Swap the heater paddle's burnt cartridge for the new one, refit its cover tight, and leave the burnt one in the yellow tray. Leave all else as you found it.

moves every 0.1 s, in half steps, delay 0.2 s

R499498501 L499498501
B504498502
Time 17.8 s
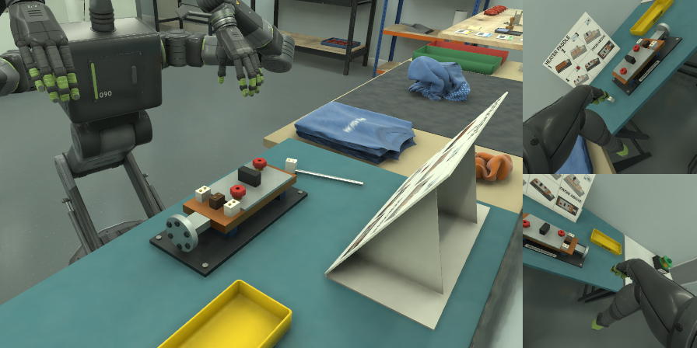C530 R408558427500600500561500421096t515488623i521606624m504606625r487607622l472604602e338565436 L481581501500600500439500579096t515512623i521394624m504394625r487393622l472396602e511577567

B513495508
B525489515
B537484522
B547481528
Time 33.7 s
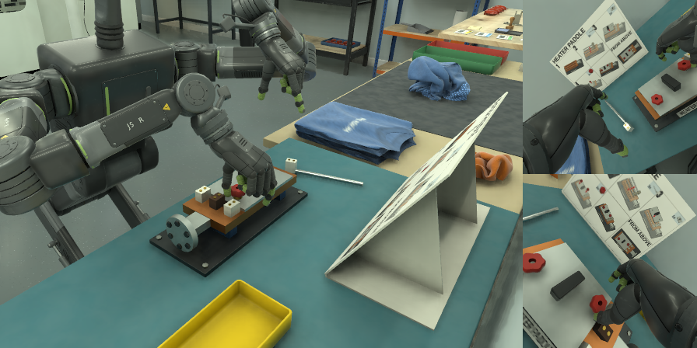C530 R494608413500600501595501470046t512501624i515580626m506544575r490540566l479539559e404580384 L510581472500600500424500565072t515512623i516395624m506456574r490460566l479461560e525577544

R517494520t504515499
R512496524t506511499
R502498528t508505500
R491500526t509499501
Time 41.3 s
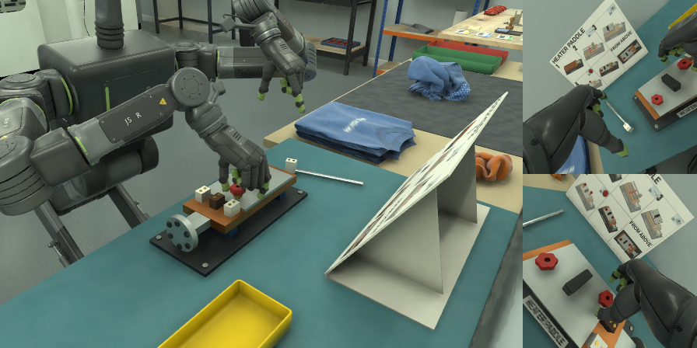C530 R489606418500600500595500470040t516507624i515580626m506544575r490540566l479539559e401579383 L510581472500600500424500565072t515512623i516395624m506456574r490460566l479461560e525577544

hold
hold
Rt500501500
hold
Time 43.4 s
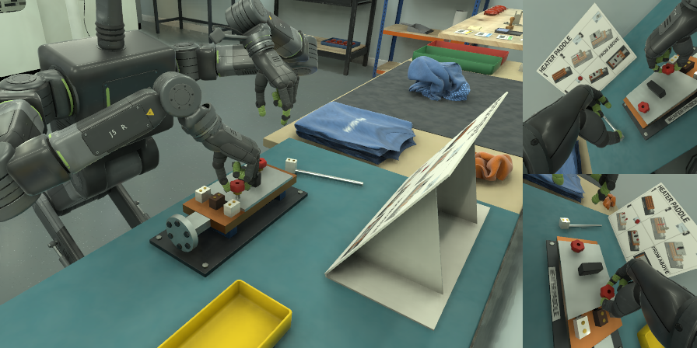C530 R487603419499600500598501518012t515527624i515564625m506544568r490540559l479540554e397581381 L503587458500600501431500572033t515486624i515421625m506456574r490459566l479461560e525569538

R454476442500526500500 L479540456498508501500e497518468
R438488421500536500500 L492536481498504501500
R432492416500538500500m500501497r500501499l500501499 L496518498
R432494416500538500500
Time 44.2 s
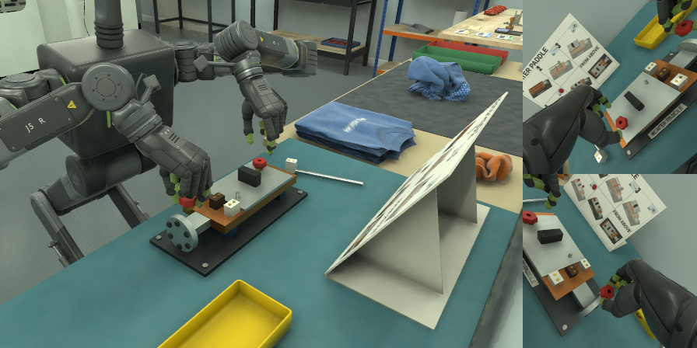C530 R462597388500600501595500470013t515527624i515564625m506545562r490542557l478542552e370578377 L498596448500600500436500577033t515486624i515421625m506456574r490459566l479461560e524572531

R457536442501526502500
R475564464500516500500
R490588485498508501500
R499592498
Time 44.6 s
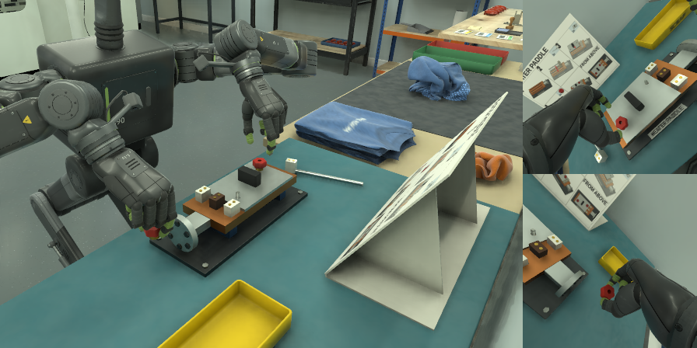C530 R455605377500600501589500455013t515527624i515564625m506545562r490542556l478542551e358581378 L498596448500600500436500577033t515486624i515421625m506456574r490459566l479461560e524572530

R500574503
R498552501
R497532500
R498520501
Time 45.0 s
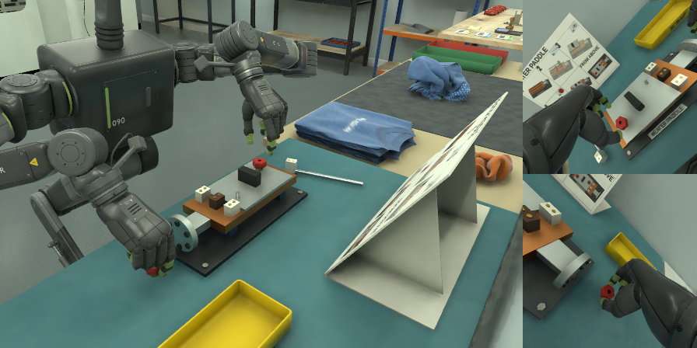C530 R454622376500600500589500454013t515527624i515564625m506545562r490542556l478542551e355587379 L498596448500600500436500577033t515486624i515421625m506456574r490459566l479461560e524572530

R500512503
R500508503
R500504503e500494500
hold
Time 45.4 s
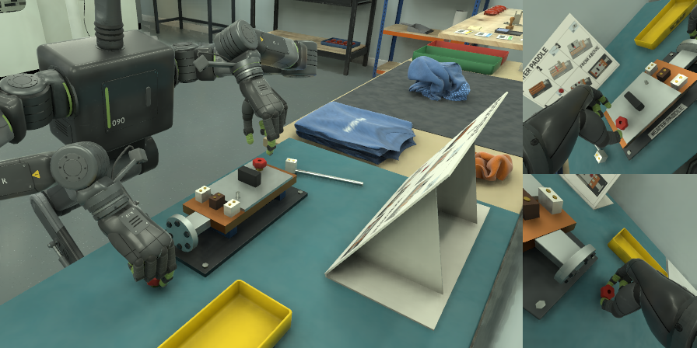C530 R454625376500600500589500454013t515527624i515564625m506545562r490542556l478542551e354588379 L498596448500600500436500577033t515486624i515421625m506456574r490459566l479461560e524572530

hold
hold
hold
hold
L500496503
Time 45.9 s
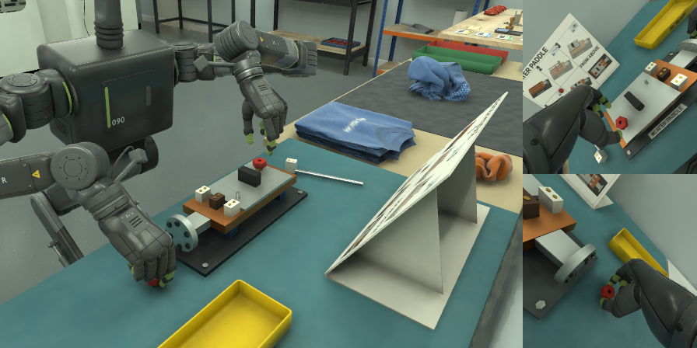C530 R454625376500600500589500454013t515527624i515564625m506545562r490542556l478542551e354587379 L498596448500600500436500577033t515486624i515421625m506456574r490459566l479461560e524572530

hold
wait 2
R500500503t502511497i502489497 L501516504
Rt500502500i500498500 L500534507
Rt500499500i500501500 L500540507
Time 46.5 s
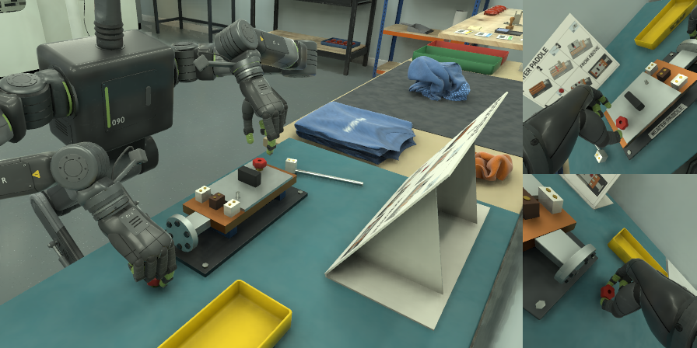C530 R454625376500600500589500454013t515526624i515564625m506545562r490542556l478542551e354587379 L498598448500600500436500577033t515486624i515421625m506456574r490459566l479461560e524572531

R498498504t500499500i500502500 L499534506
Rt500498500i500502500 L499530506
R500498503t500498500i500502500 L501526504
Rt500493500i500509500m500499503r500499502l500499501 L512516489
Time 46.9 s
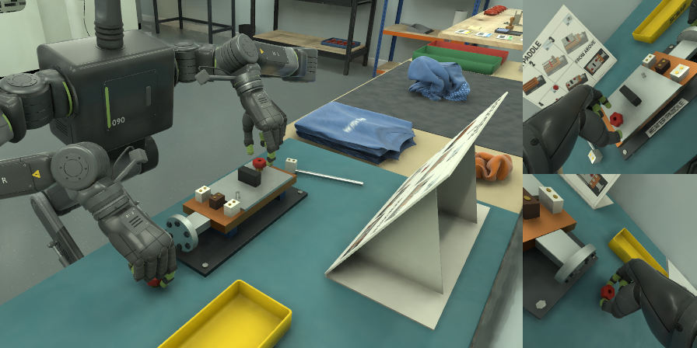C530 R454625376500600500589500454016t514524624i515567626m506545562r490542556l478542551e354587379 L498605449500600500436500577033t515486624i515421625m506456574r490459566l479461560e525577533

R500494503t500489500i500513500m500498507r500499504l501497503 L521506473
R500472500t500491500m500498508l501498506 L514500468
R500444500m500499507r500499506 L503498473t500499500
R498418501t501499500m500500505l500500503 L500498476t501493500
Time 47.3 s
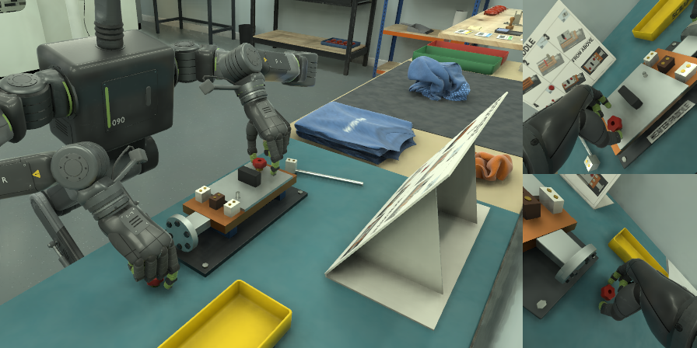C530 R454621376500600500589500454031t514514624i515579626m506543570r490541560l479539556e354586379 L501608444500600501436499577041t513494624i515421625m506456574r490459566l479461560e524578530

R500406503r500500504l500500502 L504498475t503489500
R510404508500504500500m500501502r500500502l500500502 L511498478t503485500
R526416516500506500500r500500502 L520500483t502481500
R548440530500510500500 L524500493t498479499e502494506
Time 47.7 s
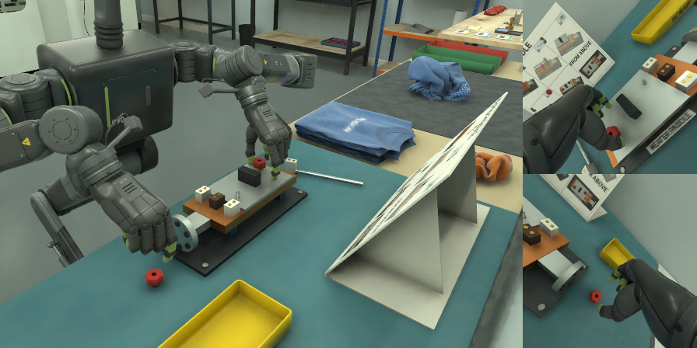C530 R455603377500600500588500452032t515514624i515580626m506543574r490540565l478539559e359581378 L501608439500600500436500577042t520496624i515421625m506456574r490459566l479461560e523579526

R570464541500514500500e587476495 L527500503t496483499
R582482548498516501500e598480500 L525498514t494490499
R580492544498516501500e595484507 L519498521t493497500
R562496537500514500500e575490509 L510496522t491502500
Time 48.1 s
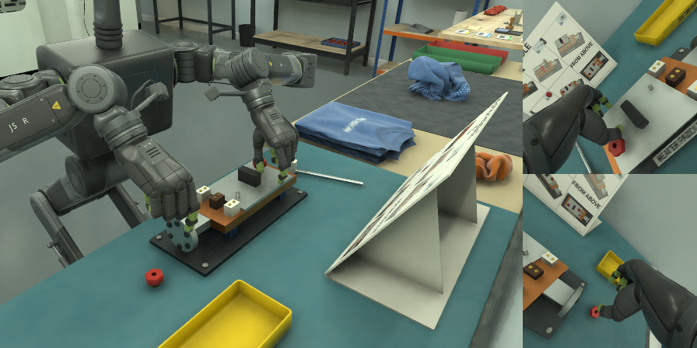C530 R470596384500600500583500444033t515514624i515580626m506544574r490540566l478539559e376576377 L506608439500600500436500577021t520474623i515421625m506456574r490459566l479461560e524578528

R540498526500510500500e550492509 L503496522t492506501
R516498513 L496496522t494509501
L489494520t497510501
R498498501 L483496514t500510500
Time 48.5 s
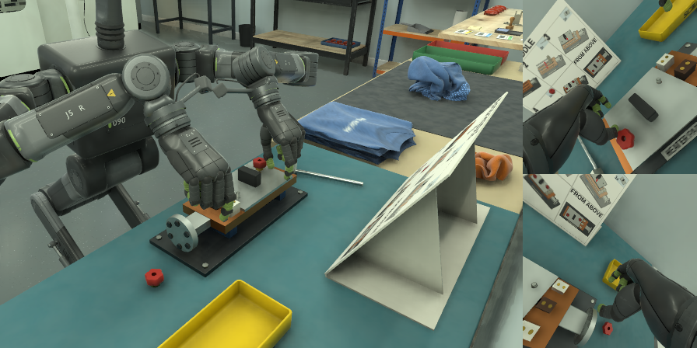C530 R477596389499600500579501439033t515514624i515580626m506544574r490540566l478539559e387574379 L507607443500600500436500577024t511477624i515421625m506456574r490459566l479461560e524578532

L480498509t502511501
L475498503t504510501
L473498497t506509501
L476498490t508506501
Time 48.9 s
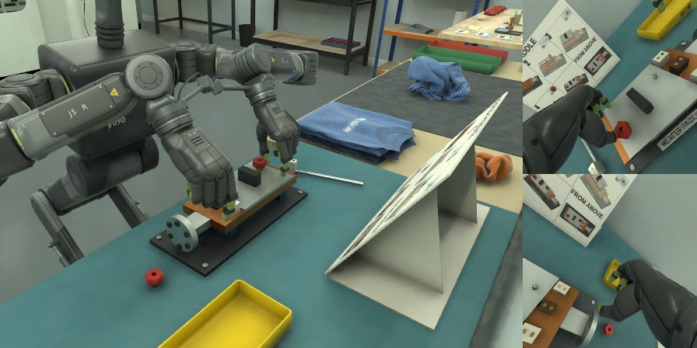C530 R478596389499600500579501439033t515514624i515580626m506544574r490540566l478539559e387574379 L504607445500600500436500577034t506487624i515421625m506456574r490459566l479461560e525578532

L481498484t511502501
L490498478t513498501
L498498477t513493500
L508498477t510488500
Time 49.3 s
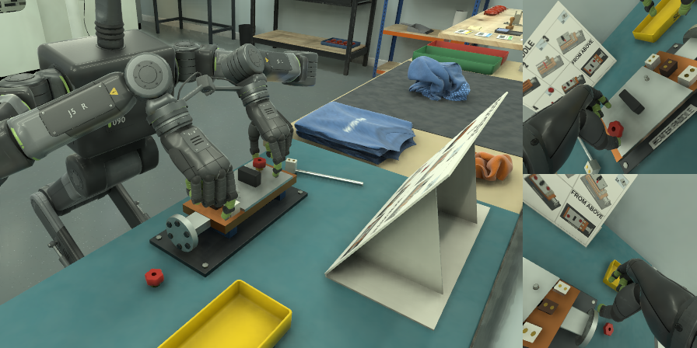C530 R477596389499600500579501439033t515514624i515580626m506544574r490540566l478539559e387574379 L501607443500600500437500577045t512498624i515421625m506456574r490459566l479461560e524578529

L516496481t505485500
L520496491t501485500
L523496498t498486500
L522498507t496490500
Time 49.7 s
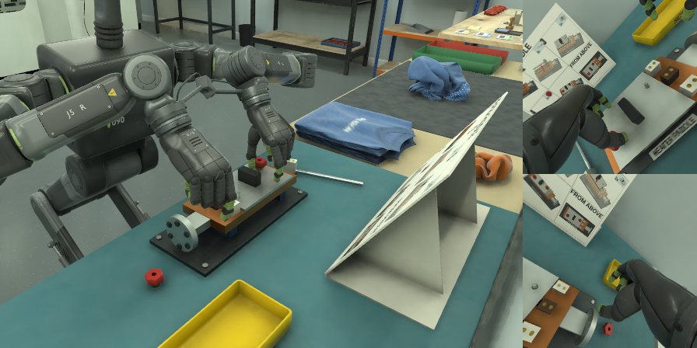C530 R477596388499600500579501439033t515514624i515580626m506544574r490540566l478539559e387574379 L503607439500600500436500577036t525490624i515421625m506456574r490459566l479461560e523578526

L520500515t494494500
L515500521t493499500
L507500524t492504500
L498502526t490508501
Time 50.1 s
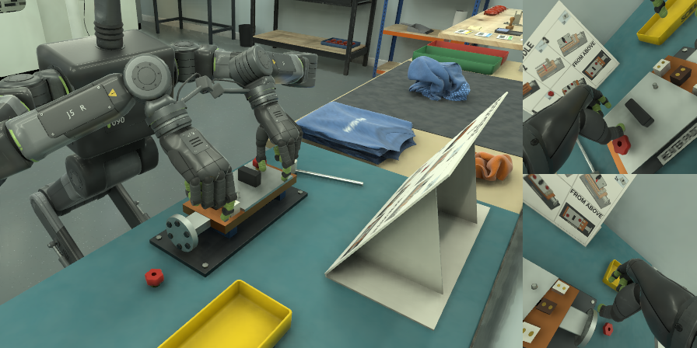C530 R477596388499600500579501439033t515514624i515580626m506544574r490540566l478539559e387574379 L507607441500600500436500577021t524474623i515421625m506456574r490459566l479461560e524578529

L491502526t488512501
L482502523t489516501
L475502517t493520501
L473500507t498519501
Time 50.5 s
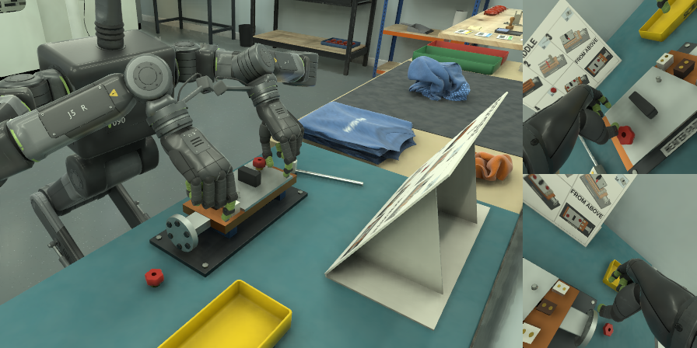C530 R478596389499600500579501439033t515514624i515580626m506544574r490540566l478539559e387574379 L506607444500600500436500577022t510475623i515421625m506456574r490459566l479461560e525578533

L475498496t501514501
L479498488t504508501
L485498481t506503501
L491496480t509499501
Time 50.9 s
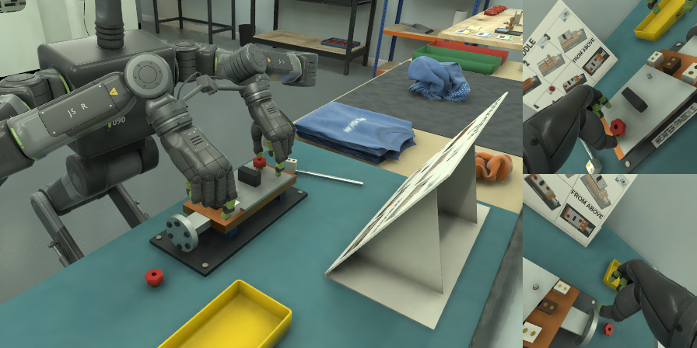C530 R477596389499600500579501439033t515514624i515580626m506544574r490540566l478539559e387574379 L502608444500600500436500577042t506496623i515421625m506456574r490459566l479461560e524578531

L498496480t511494501
L501496484t511490501
Lt508486501
Lt505483500
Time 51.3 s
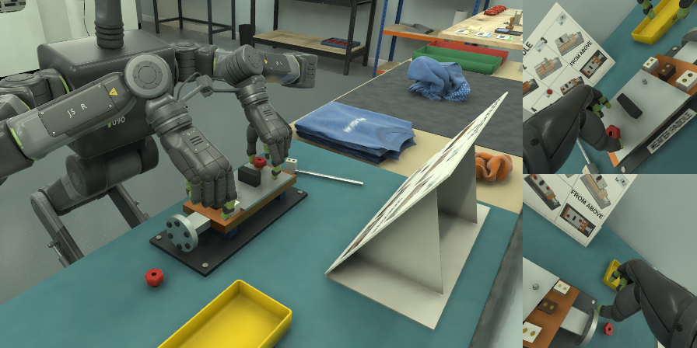C530 R477596389499600500579501439033t515514624i515580626m506544574r490540566l478539559e387574379 L501607441500600500437500577045t517499624i515421625m506456574r490459566l479461560e523578527

Lt502483500
R500498503 Lt499485499
Lt497488499
R501498504 Lt495491499
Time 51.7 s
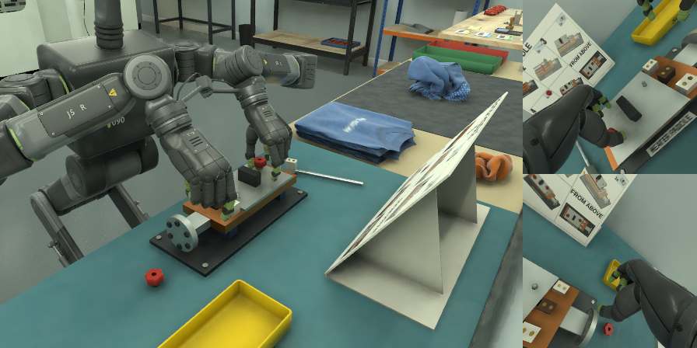C530 R477596388499600500579501439033t515514624i515580626m506544574r490540566l478539559e387574379 L501607440500600500436500577032t522486624i515421625m506456574r490459566l479461560e523578526

Lt494493500
Lt493495500
Lt492496500
Lt491498499
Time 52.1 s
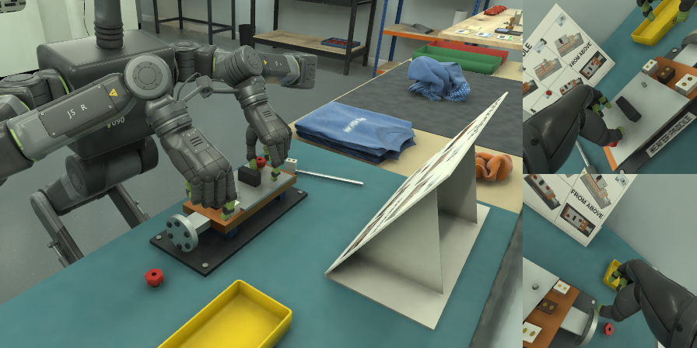C530 R477596389499600500579501439033t515514624i515580626m506544574r490540566l478539559e387574379 L500607440500600500436500577028t521482624i515421625m506456574r490459566l479461560e523578526

Lt490499499
L508496501t489499499
L515496497t489500499
L522496497t488500499
L527496501e502494510
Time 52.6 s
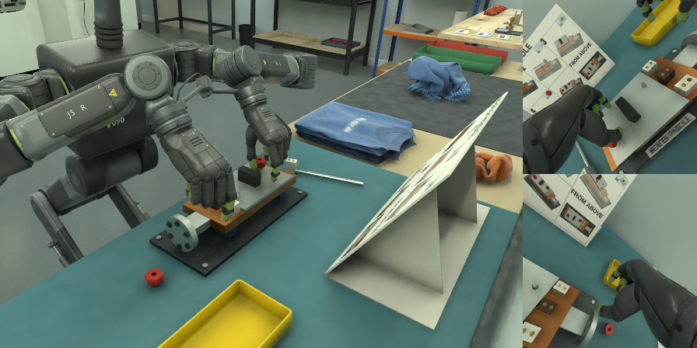C530 R477596389499600500579501439033t515514624i515580626m506544574r490540566l478539559e387574379 L501607439500600500436500577031t519484624i515421625m506456574r490459566l479461560e523578526

L527498508t487500499
L524500517t486502499
R501496504 L519500523t487507500
L509500528t491510500
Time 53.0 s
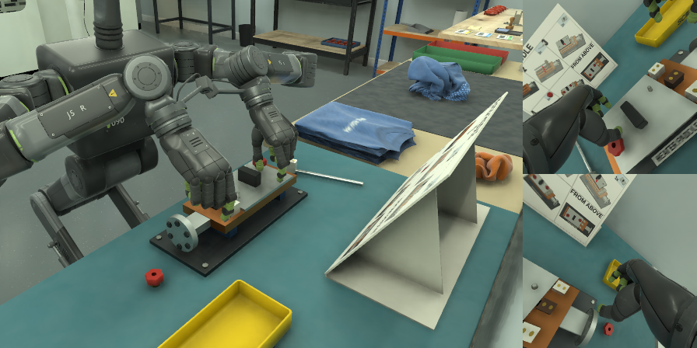C530 R477597388499600501579501439033t515514624i515580626m506544574r490540566l478539559e388574379 L505607438500600500436500577024t516477623i515421625m506456574r490459566l479461560e524577528

L499500527t495511500
L493500525t498510500
L490498517t506506501
L485496510t510500501
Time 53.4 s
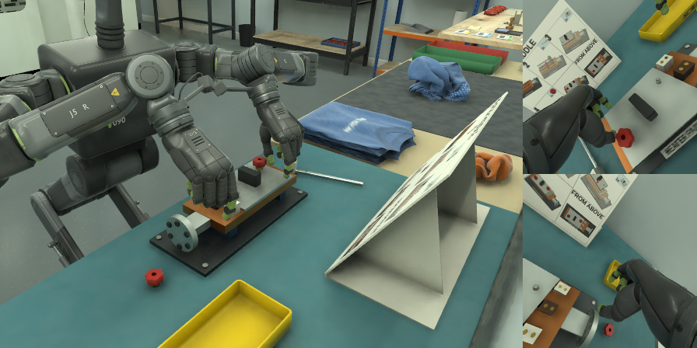C530 R478596389499600500579501439033t515514624i515580626m506544574r490540566l478539559e388574379 L507607444500600500436500577032t504486623i515421625m506456574r490459566l479461560e525578532

L481496504t510497501
L477496499t508497501
L480496492t509497501
L482496485t511496501
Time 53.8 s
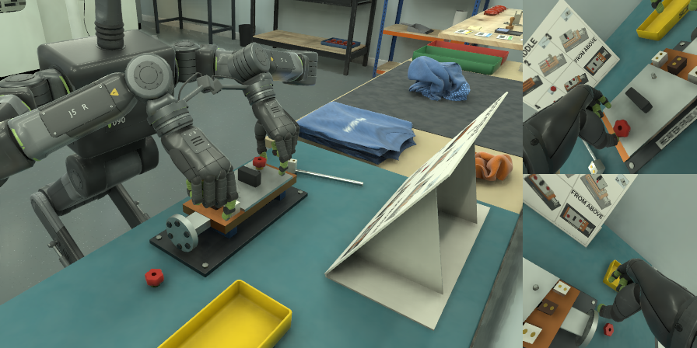C530 R478596389499600500579501439033t515514624i515580626m506544574r490540566l478539559e388574379 L503607445500600500436500577035t508489624i515421625m506456574r490459566l479461560e524578532

L488496479t512494501
L494498475t513491500
L503498473t512487500
L513498476t507483499
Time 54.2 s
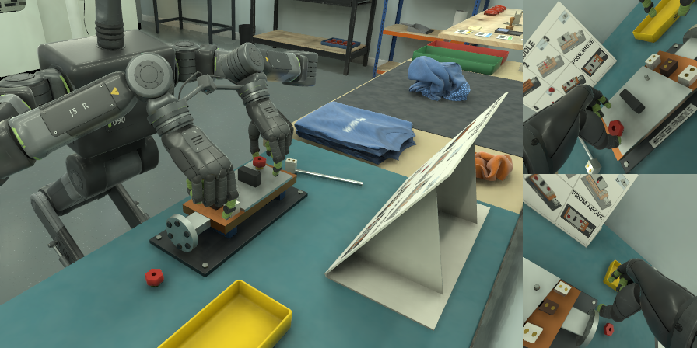C530 R478596389499600500579501439033t515514624i515580626m506544574r490540566l478539559e388574379 L501607443500600500437500577043t513496624i515421625m506456574r490459566l479461560e524578528

L520498483t501483499
L522498497t500487499
L521498505t498492500
L521498512t496497500
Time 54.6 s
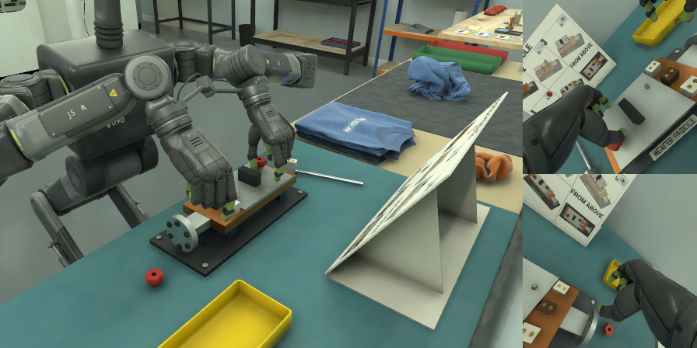C530 R477597388499600501579501439033t515514624i515580626m506544574r490540566l478539559e387574379 L504607439500600500436500577027t525481624i515421625m506456574r490459566l479461560e523578526

L517498517t494501501
L509498523t493505501
L501500526t491508501
L496500525t489512501
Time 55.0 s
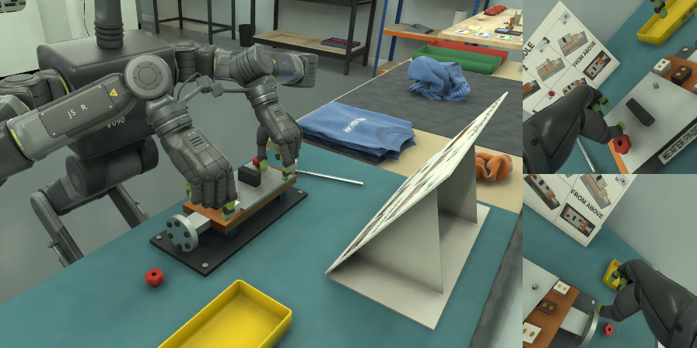C530 R477596388499600500579501439033t515514624i515580626m506544574r490540566l478539559e387574379 L507607440500600500436500577021t525474623i515421625m506456574r490459566l479461560e524578530

L487502524t488517501
L479500519t491520501e501494509
L475500510t496520501
R498498501 L474498498t500515500
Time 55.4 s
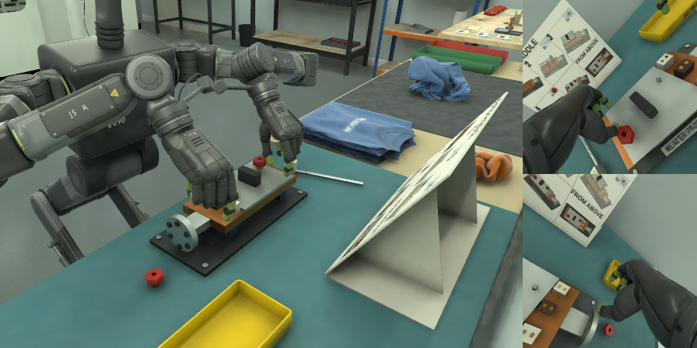C530 R478596389499600500579501439033t515514624i515580626m506544574r490540566l478539559e387574379 L506607445500600500436500577023t510477623i515421625m506456574r490459566l479461560e525578533

L476498490t503509500
L481498484t505505500
L489498481t508500501
L495498479t510496501
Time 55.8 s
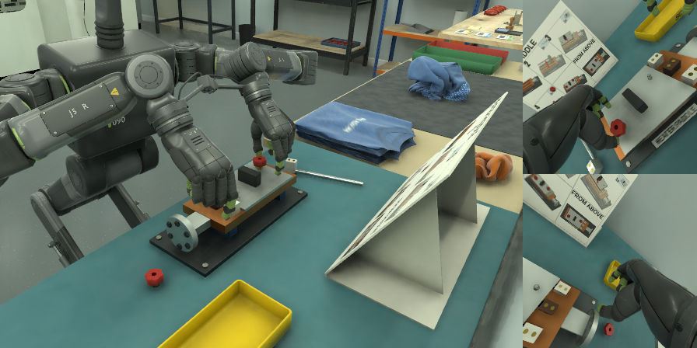C530 R478596389499600500579501439033t515514624i515580626m506544574r490540566l478539559e388574379 L502607444500600500436500577042t506495623i515421625m506456574r490459566l479461560e524577530

L503498481t510492501
L512498482t509488501
L520498486t505485501
L523498494t502482500
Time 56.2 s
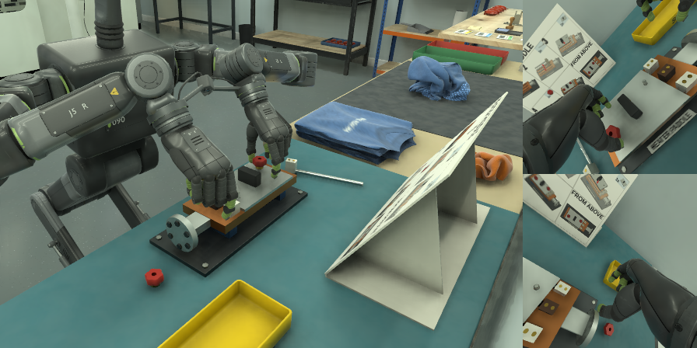C530 R477596389499600500579501439033t515514624i515580626m506544574r490540566l478539559e388574379 L501607440500600500437500577047t518500624i515421625m506456574r490459566l479461560e523577527

L525498504t496481500
L526500513t493484499
L522500521t491490499
L516502526t489498500
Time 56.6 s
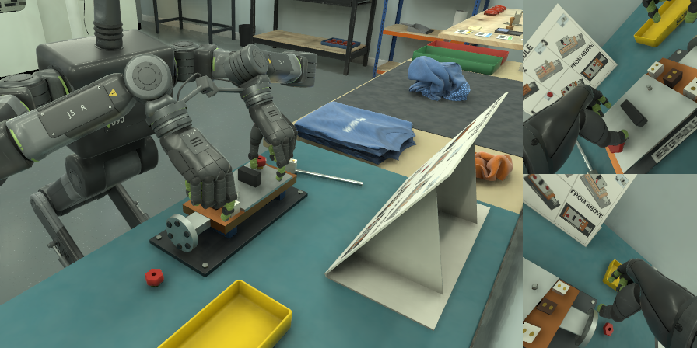C530 R477597388499600501579501439033t515514624i515580626m506544574r490540566l478539559e387574379 L504606439500600500436500577030t527483624i515421625m506456574r490459566l479461560e524577528

L505502528t490505501
L498500528t492509501
L491498528t495511501
L487498531t498509501
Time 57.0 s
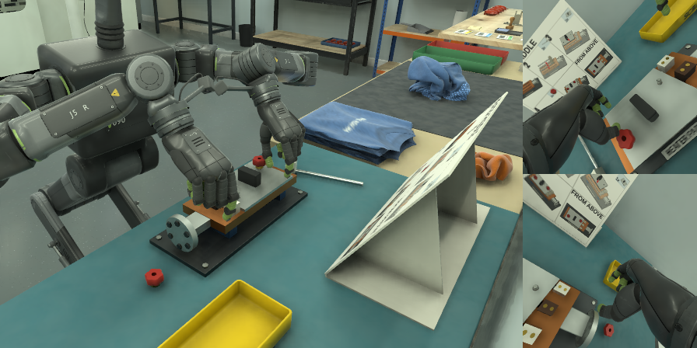C530 R478596389499600500579501439033t515514624i515580626m506544574r490540566l478539559e388574379 L507607444500600500436500577022t514475623i515421625m506456574r490459566l479461560e525578533

L475496527t502506501
L457492515
L455490502t503501500
L471494501t502500500
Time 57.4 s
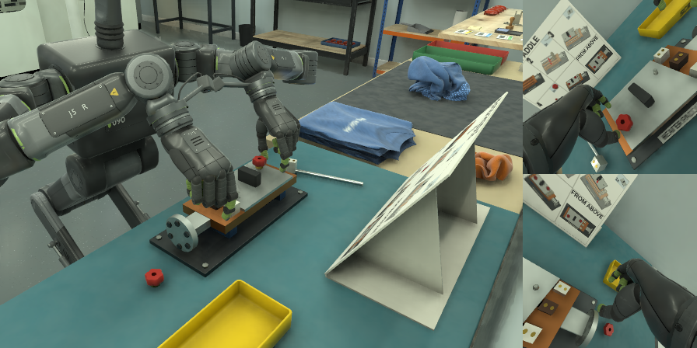C530 R478596389499600500579501439033t515514624i515580626m506544574r490540566l478539559e388574379 L502606449500600500436500577033t513486625i515421625m506456574r490459566l479461560e525578535

hold
hold
hold
Rt500494500i500505500 L500500503t500494500i500505500
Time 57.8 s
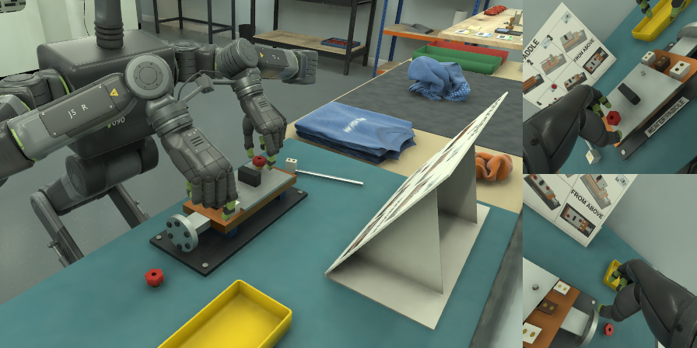C530 R478596389499600500579501439033t515514624i515580626m506544574r490540566l478539559e388574379 L498606449500600500436500577033t515486624i515421625m506456574r490459566l479461560e525577533

Ri500506500 Lt500489500i500511500
L500500503t500488500i500512500
Lt500489500i500511500e501492504
Lt500490500i500511500
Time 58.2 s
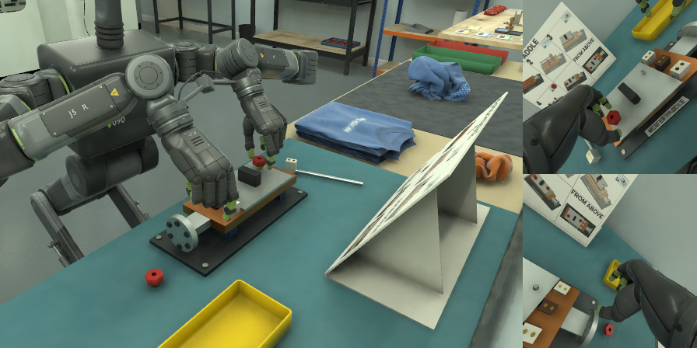C530 R478596389499600500579501439040t515509624i515585626m506544574r490540566l478539559e388574379 L498606449500600500436500577019t515477625i515430625m506456574r490459566l479461560e525578533

L498498501t500499499i500502499
Lt501494498i501507498m500500498r500500498l500500498
L498500501500496500500t501487495i502513495m500500497r500500497l500500497
L498498501500474500500t502484495i503516495
